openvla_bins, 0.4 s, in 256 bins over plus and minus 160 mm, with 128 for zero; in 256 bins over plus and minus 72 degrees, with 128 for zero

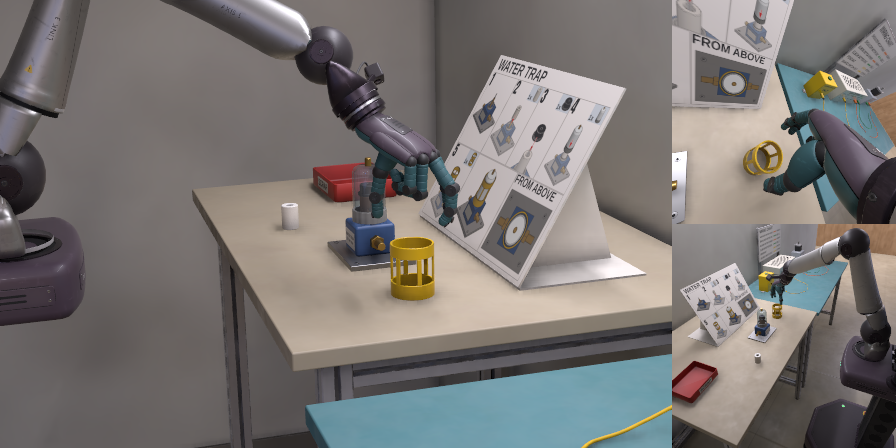R 101 -16 1491, 3 96 26, 91 8 -42, 83, tips 15 -2 124, 24 95 126, 6 96 125, -10 40 66, -22 39 59. Base. Camera 494, -3 -96 -26

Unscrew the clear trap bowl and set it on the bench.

123 94 140 129 146 133 220 128 128 128 128 128 128 128 128 128 128 128 128 128 128 128 128 128 128
